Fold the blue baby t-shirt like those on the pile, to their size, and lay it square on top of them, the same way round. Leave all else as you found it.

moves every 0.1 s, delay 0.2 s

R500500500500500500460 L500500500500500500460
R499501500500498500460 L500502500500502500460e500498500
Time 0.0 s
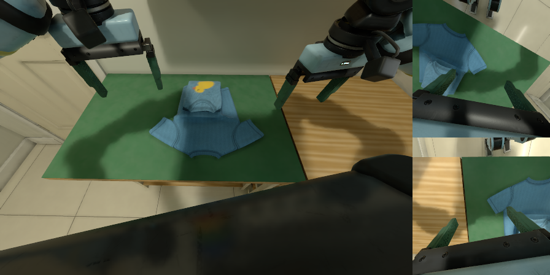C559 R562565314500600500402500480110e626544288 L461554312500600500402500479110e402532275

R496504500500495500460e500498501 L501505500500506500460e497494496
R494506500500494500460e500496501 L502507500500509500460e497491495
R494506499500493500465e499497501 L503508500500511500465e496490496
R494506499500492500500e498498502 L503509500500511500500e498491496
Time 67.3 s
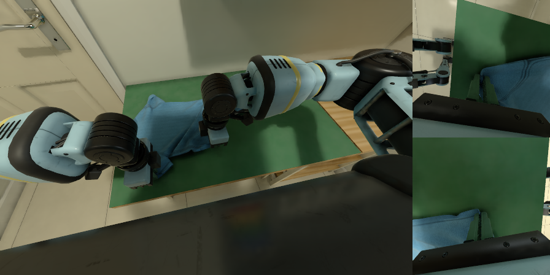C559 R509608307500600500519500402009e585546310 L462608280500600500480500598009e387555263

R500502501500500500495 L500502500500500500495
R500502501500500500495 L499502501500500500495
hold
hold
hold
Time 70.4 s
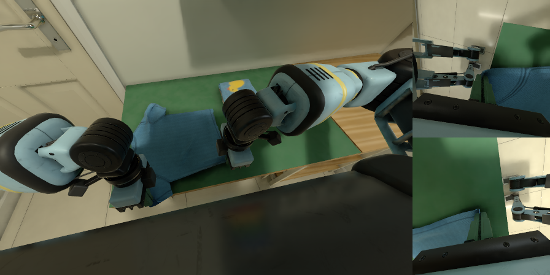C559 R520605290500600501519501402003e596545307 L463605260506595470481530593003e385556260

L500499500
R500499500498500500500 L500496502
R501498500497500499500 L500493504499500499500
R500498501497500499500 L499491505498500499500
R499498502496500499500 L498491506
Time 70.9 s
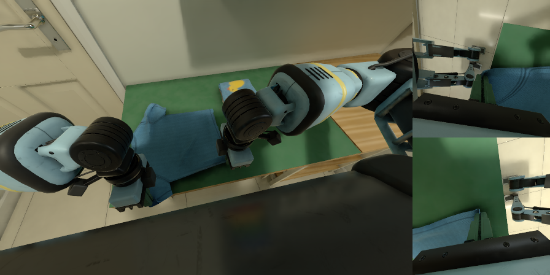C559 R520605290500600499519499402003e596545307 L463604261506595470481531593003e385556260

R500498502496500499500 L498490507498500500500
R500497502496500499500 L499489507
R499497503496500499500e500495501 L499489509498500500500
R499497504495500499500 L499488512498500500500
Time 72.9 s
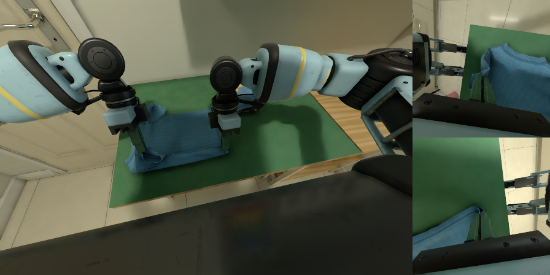C559 R517601300508592461518460410003e589546309 L458588293510588454482547586003e393544269

R499503506495500499500 L496509517498500499500e508496506
R499503506495500499500 L497510515498500500500
R499503506495500499500 L497510514498500500500
R498503505495500499500 L497511513498500500500
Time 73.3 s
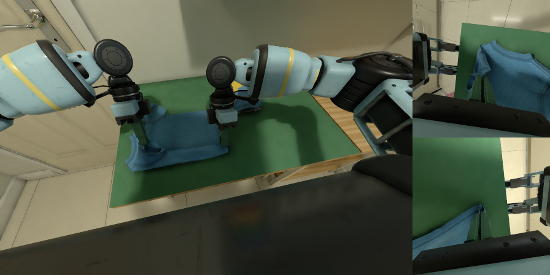C559 R517602303509588453517452414003e586548310 L456592300511586450483551585003e397543272

R498504503495500499500 L497512512
R499504503495500499500 L498512511499500499500
R500504503495500499500 L498511509498500499500
R501504502496500499500 L499510508498500500500
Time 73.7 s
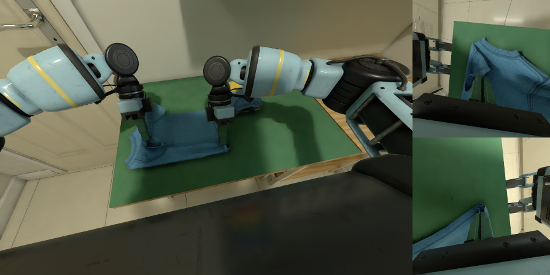C559 R516603305511584446516445418003e583550310 L455597306511585448483553583003e401546275

R500503502496500499500 L499510507498500500500
R500503502496500499500 L499510506
R500503502497500499500 L499509505499500500500
R500502502497500499500 L499508504
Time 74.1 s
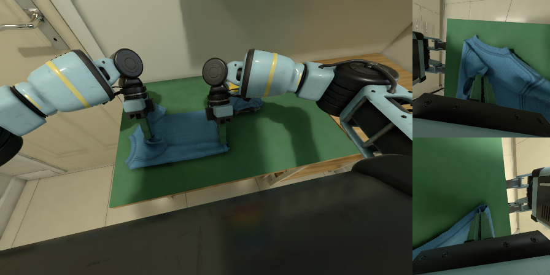C559 R516605306512580441515439422003e581552310 L454602310511583445483556581003e405549277

L499505502
hold
R500500500
hold
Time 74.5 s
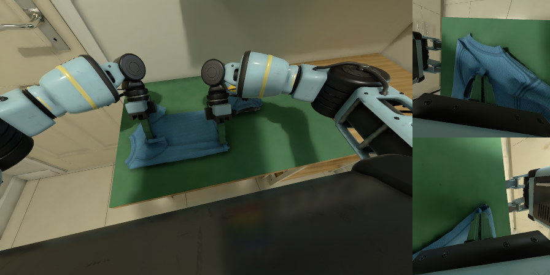C559 R516605307513577437515436425003e579553310 L454605311512582444483557581003e407550277

hold
R499499501500500500510 L500499501499500500510
L500498501
hold
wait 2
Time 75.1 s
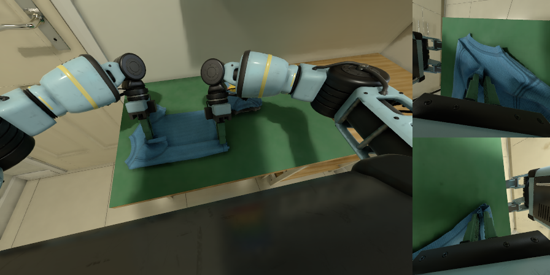C559 R516605307513577437515436425013e579553310 L454604312512582444483557580013e407550278

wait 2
R500497502 L500499503501500500500
R499495503501500500500 L499497505
R498494505 L498496507501500500500
R498494506501500500500e497492501 L498495507501500500500
R498493508502500501500 L498494508502500500500
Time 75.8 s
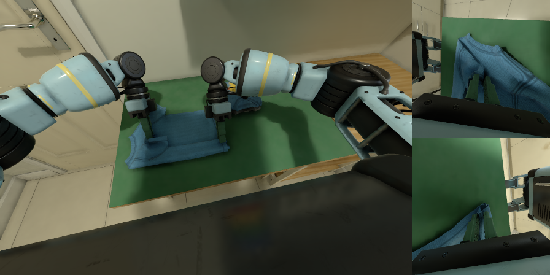C559 R516604308513577438515436424013e578552310 L454604313512582445483557581013e408550278

R497493510502500501500 L497493510502500501500
R497493512505500501500 L497493512504500501500
R496492515509500502500 L498492514507500501500
R495491517512500502500 L497492515509500502500
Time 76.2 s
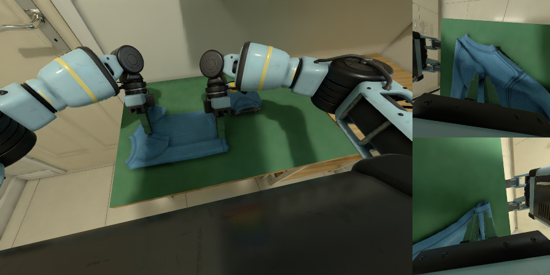C559 R515602312512579439515438423013e577550311 L453602317511584446483555582013e409548279

R495492518514500502500 L497492515511500503500
R495493520514500503500 L498491517512500502500e495486498
R495493521514500503500 L498491518512500502500
R494494522514500503500 L498491518511500503500
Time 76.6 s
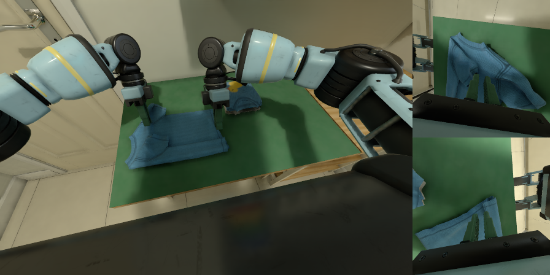C559 R513598319510588454517453413013e577545311 L451598323509590458482543588013e409545279

R495495521514500503500 L497491516510500502500
R495494520513500503500e502489500 L497492516510500502500
R495494518511500502500e501489500 L497494516509500502500
R495495517510500502500 L498494515508500501500
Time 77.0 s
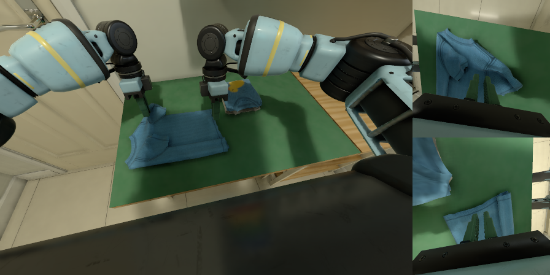C559 R511595328506596474518473406013e578541311 L451594331506596474481527594013e408540279

R496496517509500502500 L499495512506500501500
R497497511 L499497507504500501500
L500499502
hold
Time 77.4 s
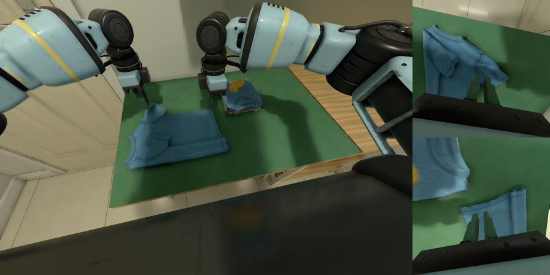C559 R509592336502599489519488403013e578537311 L450591337503599485480515597013e408537279

hold
R500503502501500500514 L499502504501500500520
R499506504502500501500 L498505508502500500500
R498508506503500501500 L497506511503500501500
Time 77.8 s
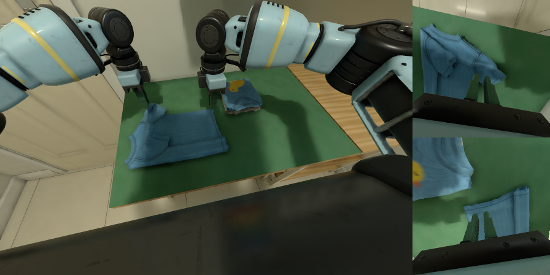C559 R508592337502599490519489402013e578537312 L450591338503599487480513597013e408537279

R498508508503500500500 L497506512504500501500
R498508508503500500500 L498507513504500501500
R498509508503500501500 L497508514504500501500e506500502
R498509508503500501500 L497507515504500501500
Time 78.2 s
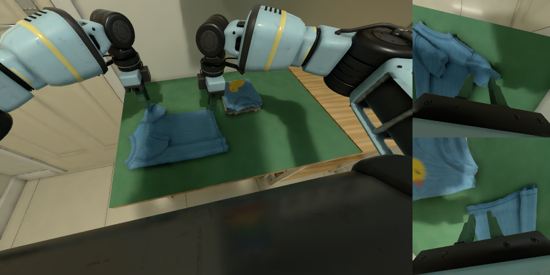C559 R507595340502600493519493402027e577538312 L448593342502600491480509598033e409538280

R498508509503500501500 L498505515505500501500
R498507508503500501500 L498506512504500501500
R499506507503500500500 L497505509503500501500
L499503505502500500500
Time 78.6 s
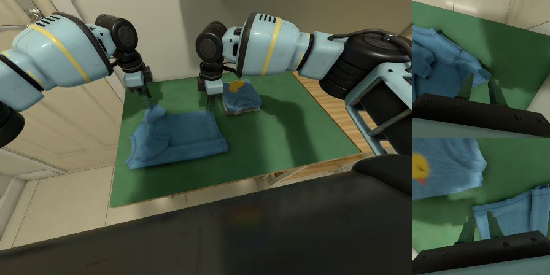C559 R507599344500600498519498402027e576540312 L447596348501600497480503598033e413539281

hold
hold
hold
R499502500 L500504501
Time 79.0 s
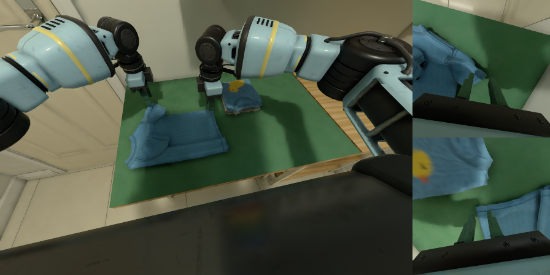C559 R506601345500600500519500402027e576541312 L447598351500600500480500598033e414540281

R498505500 L500507503
R498507500 L501509503
R498508500 L501510503
R499509500 L500512502
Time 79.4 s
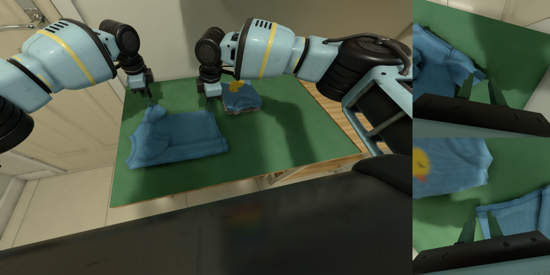C559 R506602345500600500519500402027e575542312 L447600352500600500480500598033e414541282

R499509501 L500512502
R499508501 L500511501
R499508500 L500510500
R499507500 L499509499
